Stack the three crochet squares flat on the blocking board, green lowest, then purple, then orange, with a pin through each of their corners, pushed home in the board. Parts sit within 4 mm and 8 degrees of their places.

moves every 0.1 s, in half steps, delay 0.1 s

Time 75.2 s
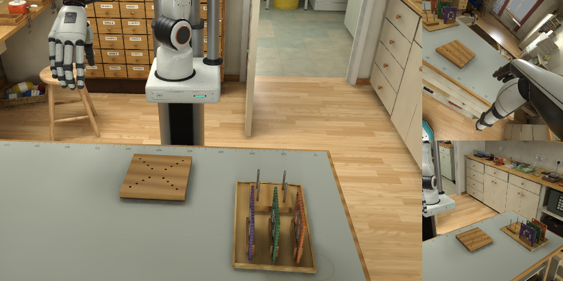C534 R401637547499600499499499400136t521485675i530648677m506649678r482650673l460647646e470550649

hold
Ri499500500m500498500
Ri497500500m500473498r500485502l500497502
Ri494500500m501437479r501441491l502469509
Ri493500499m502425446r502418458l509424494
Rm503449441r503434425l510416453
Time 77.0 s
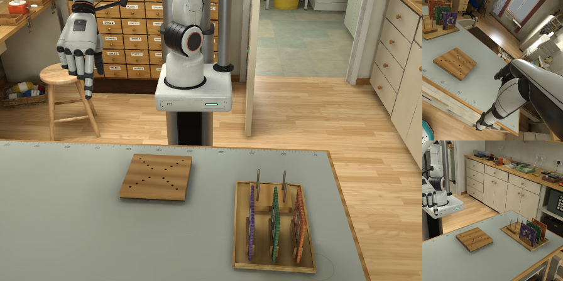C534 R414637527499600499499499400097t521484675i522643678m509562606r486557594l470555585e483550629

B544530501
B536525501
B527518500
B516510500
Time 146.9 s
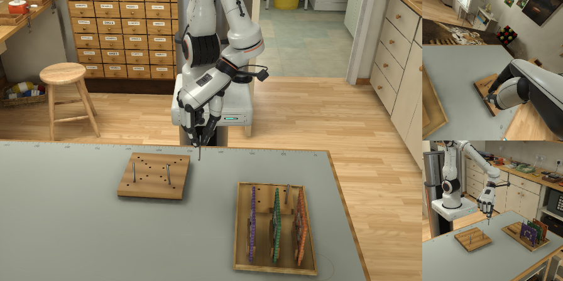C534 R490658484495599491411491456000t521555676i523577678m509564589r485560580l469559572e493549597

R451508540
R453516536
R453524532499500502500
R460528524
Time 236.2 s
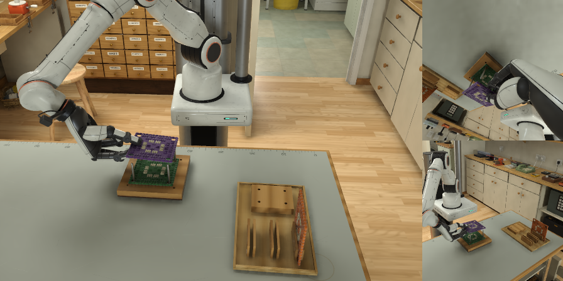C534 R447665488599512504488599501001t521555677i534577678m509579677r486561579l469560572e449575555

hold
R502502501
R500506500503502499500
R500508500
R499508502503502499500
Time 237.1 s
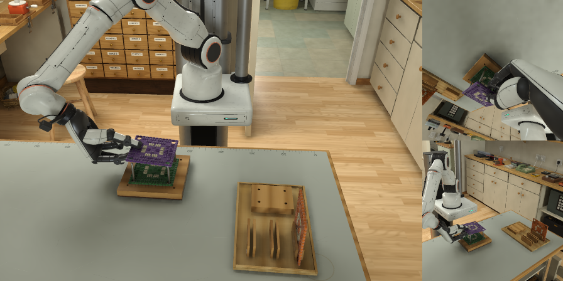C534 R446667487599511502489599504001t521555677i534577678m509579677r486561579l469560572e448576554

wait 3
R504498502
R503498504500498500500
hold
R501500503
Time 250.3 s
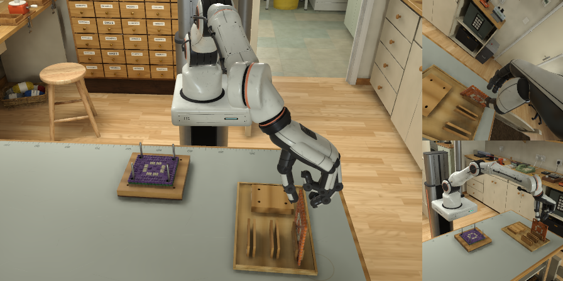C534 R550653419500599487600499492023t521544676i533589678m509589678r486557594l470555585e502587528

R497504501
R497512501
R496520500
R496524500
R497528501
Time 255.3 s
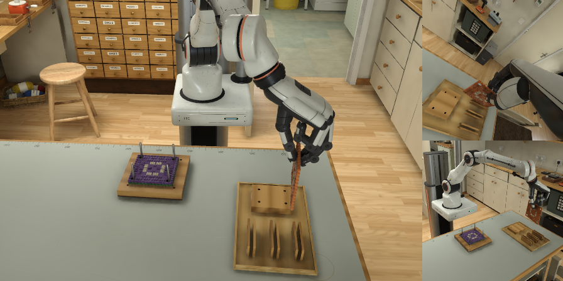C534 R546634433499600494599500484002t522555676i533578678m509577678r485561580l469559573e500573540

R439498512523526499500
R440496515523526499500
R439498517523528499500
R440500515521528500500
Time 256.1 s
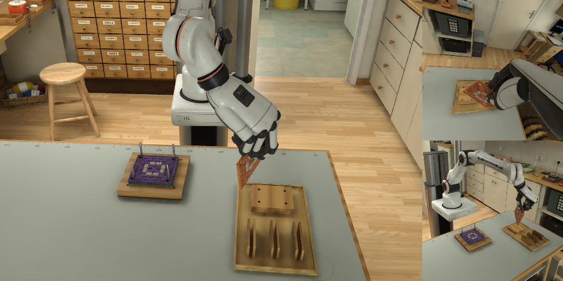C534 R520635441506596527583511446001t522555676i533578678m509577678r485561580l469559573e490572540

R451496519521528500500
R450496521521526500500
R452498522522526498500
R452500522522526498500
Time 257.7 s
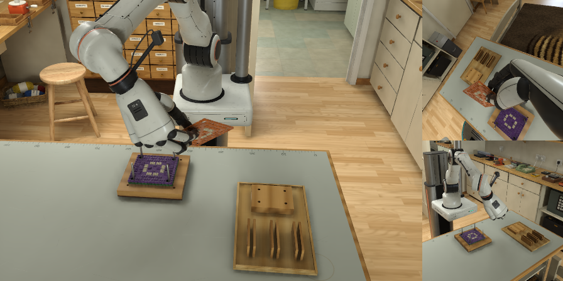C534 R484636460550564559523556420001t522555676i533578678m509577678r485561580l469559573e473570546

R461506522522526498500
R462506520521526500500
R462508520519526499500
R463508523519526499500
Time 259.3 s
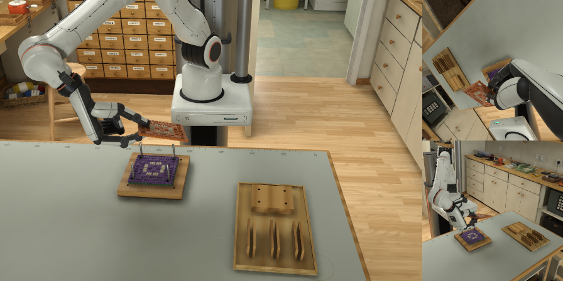C534 R454645478593528524478594473001t522555676i533578678m509577678r485561580l469559573e459568556

R472514530522526496500
R477518531522524496500
R480524532521522495500
R490546527519516494500
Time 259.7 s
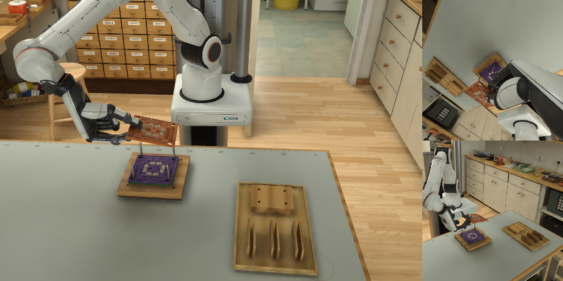C534 R448648483597523509478597493001t522555676i533578678m509577678r485561580l469559573e456568559

R498564520514510496500i499491497m499489494r500501499
R500566509
R498552504
R497528501
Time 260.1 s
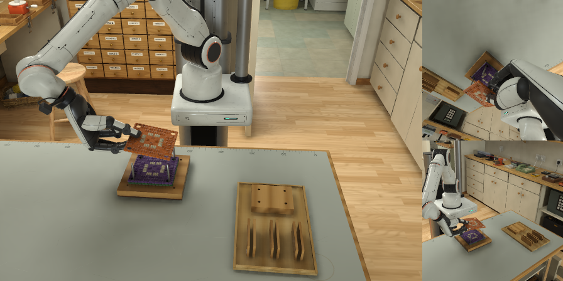C534 R446660487598518503482598505001t522555676i534578678m509577678r485561580l469559573e452571557

hold
R501496503
hold
R502498501499500502500
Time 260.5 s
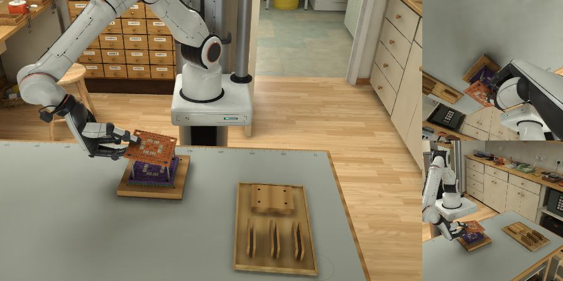C534 R446664487598519503481598504001t522555676i534578678m509577678r485561580l469559573e451572556

R502498501
hold
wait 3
R504498502
hold
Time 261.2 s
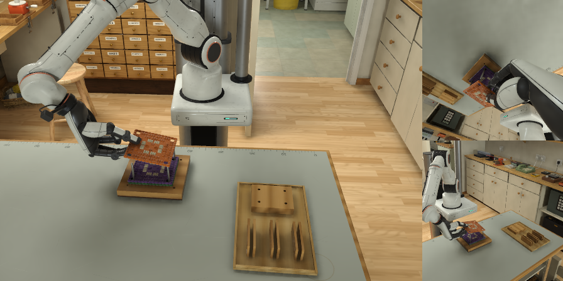C534 R446664487598520503480598504001t522555676i534578678m509577678r485561580l469559573e452572556

R504498502
hold
hold
R502502501496498500500
R502504501494498499500
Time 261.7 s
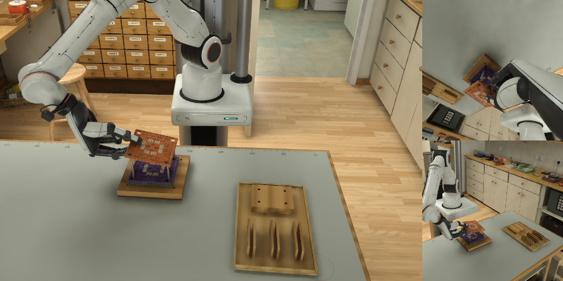C534 R446663487598520503480598504001t522555676i534578678m509577678r485561580l469559573e452572557

R502504501496498500500
R502502501495498502500
R502502501
R504500502497500501500
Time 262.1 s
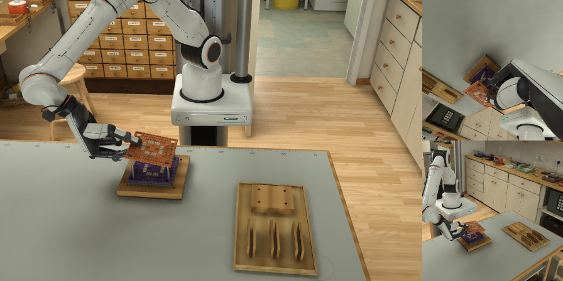C534 R446665487598520504480598500001t522555676i534578678m509577678r485561580l469559573e452572557

hold
hold
hold
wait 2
R499498502500498500500m499490495
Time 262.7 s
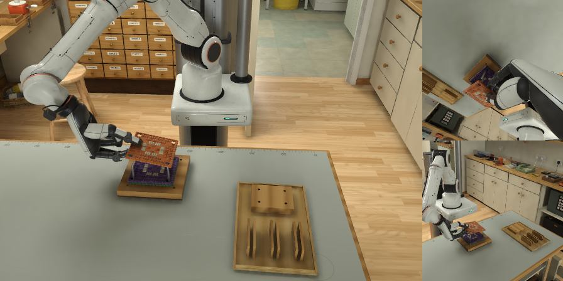C534 R447665487598520504480598499001t522555676i534578678m509577678r485561580l469559573e452572557

hold
hold
R501500503
R501502503
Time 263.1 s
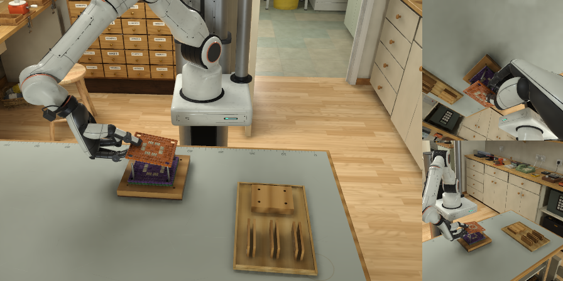C534 R446665487598520505480598498001t522555676i534578678m509577678r485561580l469559573e452572556

R502504501
R503506499
R503506499
R502506501
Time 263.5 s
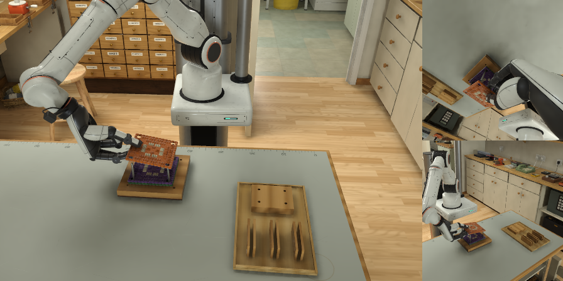C534 R447666487598520505480598498001t522555676i534578678m509577678r485561580l469559573e451572556

R501508503
R501510503
R499510502
R499510502
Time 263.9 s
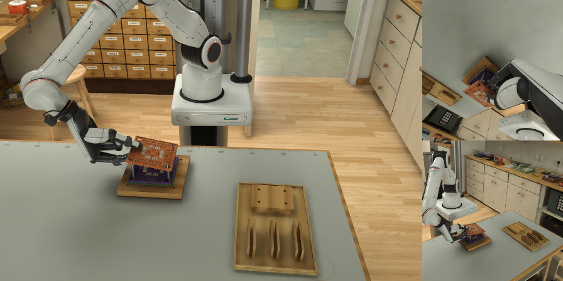C534 R446669487598520505480598498001t522555676i534578678m509577678r485561580l469559573e451573555

R499508502
R502506501
R502506501
R504506502
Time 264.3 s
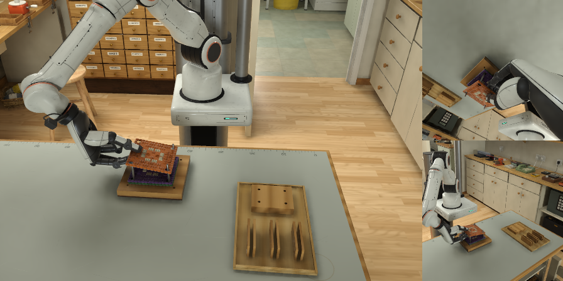C534 R446671487598520505480598498001t522555676i534578678m509577678r485561580l469559573e450574555

R503506504
hold
hold
hold
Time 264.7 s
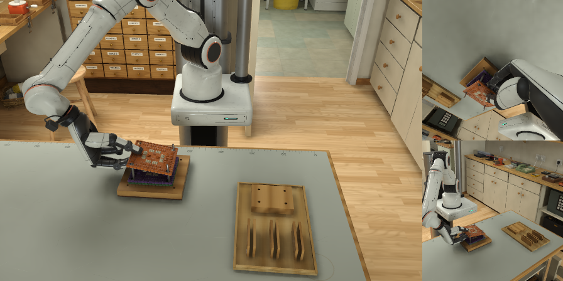C534 R446672487598520505480598498001t522555676i534578678m509577678r485561580l469559573e450575555

R504500502499500502500
R504502500498500504500
R504502500500502504500
R504502500500502504500
hold
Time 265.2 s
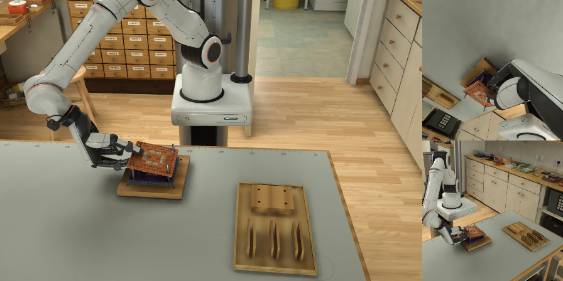C534 R447673486598522504478598498001t522555676i534578678m509577678r485561580l469559573e451574555

R504500502499500502500
hold
hold
R502498501
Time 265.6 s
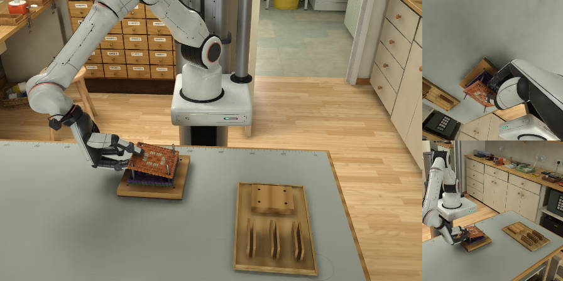C534 R447673486597523504477597498001t522555676i534578678m509577678r485561580l469559573e451573555

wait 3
R501496503t501514495i498493497m499493496
Rt500505499i499498499m500498499
Rt500499500i500501500m500501500
Rt500499500i500501500m500501500
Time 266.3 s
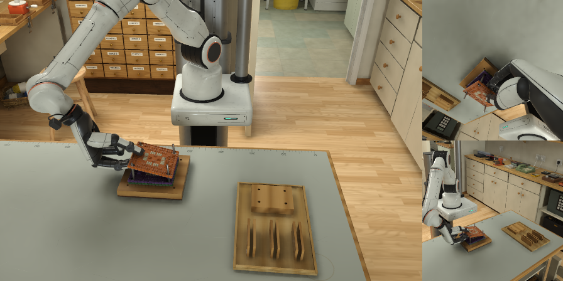C534 R447673486597523504477597498003t522554677i534579678m509578678r485561580l469559573e452573555

Rt500499500i500502500m500501500
Rt500498500i500502500m500502500
Ri500502500
Rt500500499m500502500
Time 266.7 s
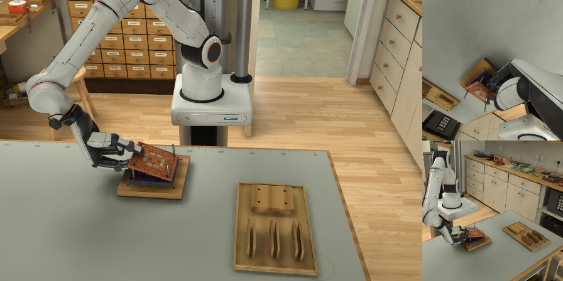C534 R447673486597523504477597498008t522551677i534581678m509580678r485562579l469559573e452573555

hold
R497498501m500502500r500499502l500499501
R495498502m500502500l500499502
R491498504m500502500r500499502
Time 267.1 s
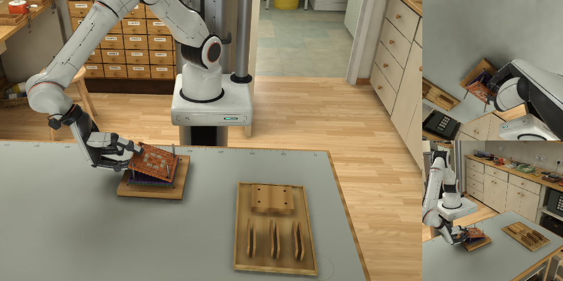C534 R447673486597523504477597498008t522552676i534582678m509581678r485561580l469558573e451573555

R488498505t500499501r500499502l500500502
R486498504r500499502
R486498504
R484496505m500499500
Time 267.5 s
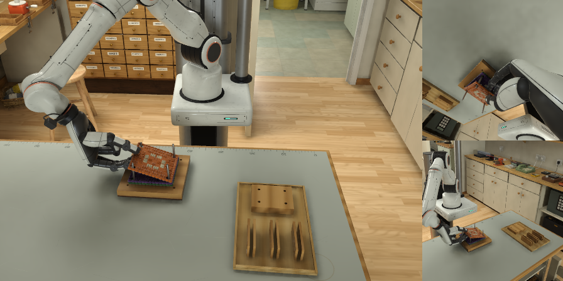C534 R444673487597523504477597498010t522551677i534582678m509583678r485560583l469558576e450574555

R485496503
R485496503
R485496503
R483496502
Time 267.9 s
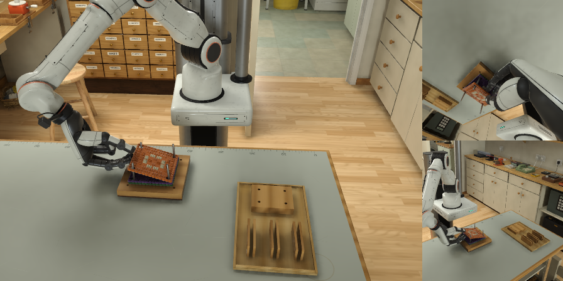C534 R440672487597523504477597498010t522551677i534582678m509582678r485559583l469558576e448575555

R481496501
R483496502r500499503l501499502
R485496503r500498506l501498505
R491498504r500499507l501498506
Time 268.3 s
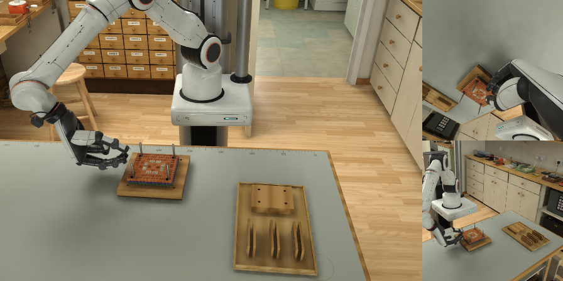C534 R436672487597523504477597498010t522551677i534582678m509582678r485559585l469557577e446577555

Rr500499506l500499505
R502498501r500499504l500499503
Rl500500502
R502496501t500497500i499503500m500503500r500500501
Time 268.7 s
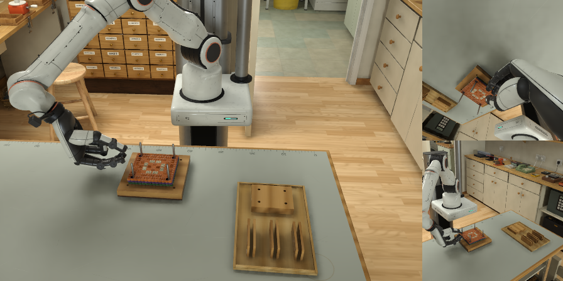C534 R435672488597523504477597498010t522551677i534582678m509582678r485557593l470555583e446577555

R504490502501500503500t500492500i499508500m500508500r500500501
R504482505500500504500t500498500i500502500m500502500
R507476504500502509500t500495500i500505500m500505500
R507474504501502512500t500498500i500502500m500502500
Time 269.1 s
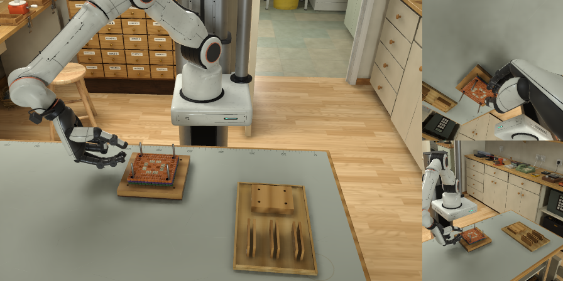C534 R435670488597525503475597498019t522546677i534587678m509587678r485557594l470556584e447576556

R507472504501502514500t500492500i500508500m500508500
R510472503500504516500t500498500i500502500m500502500
R512472502500504521500t500494500i500506500m500506500
R515476501502504522500t500498500i500502500m500502500
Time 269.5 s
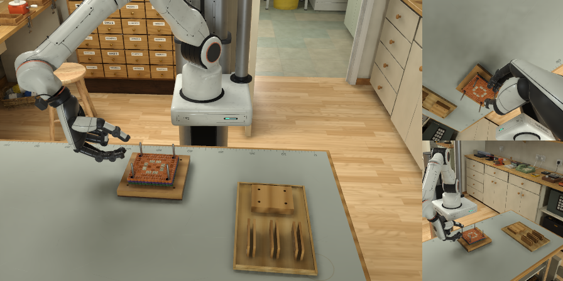C534 R437665488593536501464593499031t522541677i534592678m509593678r485557594l470556584e453569560

R516480500501504523500t500493500i500507500m500507500
R518484501501504523500t500498500i500502500m500502500
R523486499501504523500t500493500i500506500m500506500
R526490498501506523500t500498500i500502500m500502500
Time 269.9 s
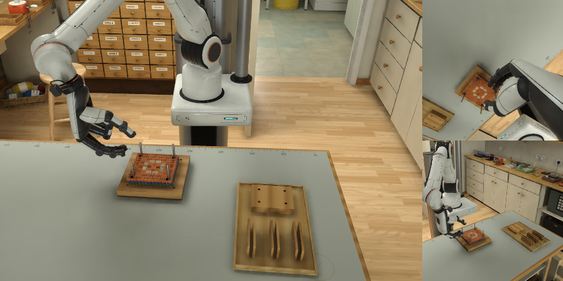C534 R440662488586552498448586502042t521535677i534598678m509598678r485557594l470556584e462562566

R527492496502504522500t500493500i500506500m500506500
R527494496500504521500t500498500i500502500m499502500
R527500496501504519500t500493500i500506500m499506500
R528506499502504517500t500498500i500502500m500502500
